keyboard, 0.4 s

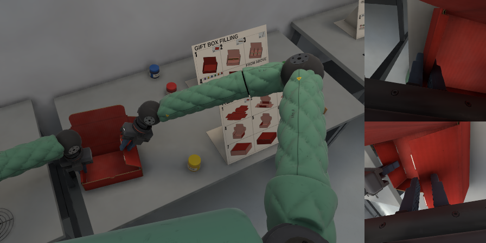R -188 952 592, -51 85 -16, 81 53 25, 21. L -366 1040 534, -1 100 0, 96 1 29, 9. Base. Camera 1076, 3 80 61, 100 -4 0

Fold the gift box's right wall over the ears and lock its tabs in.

R> a12 f19 s4 i2 l7 x1 L> x3
